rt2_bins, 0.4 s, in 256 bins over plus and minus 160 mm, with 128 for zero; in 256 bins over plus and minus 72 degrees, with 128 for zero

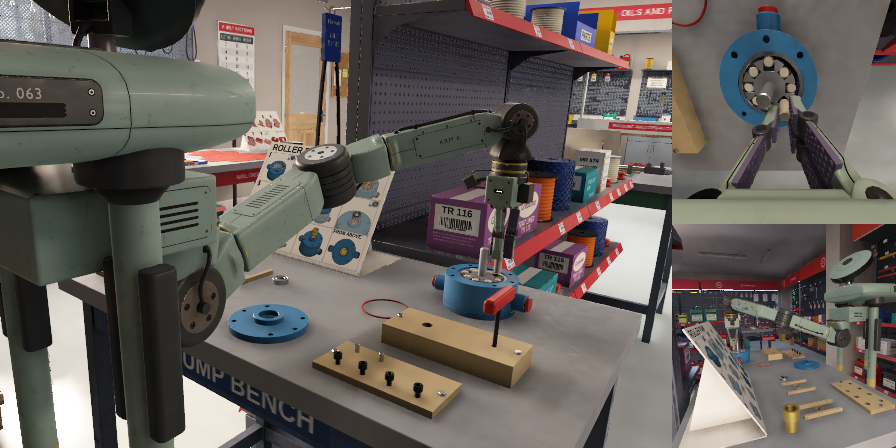R 819 -226 118, 0 0 -100, 100 0 0, 11. Base. Camera -161 -561 399, 78 58 -24, 61 -79 3

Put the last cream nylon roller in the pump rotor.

0 128 128 125 128 128 128 255 128 128 128
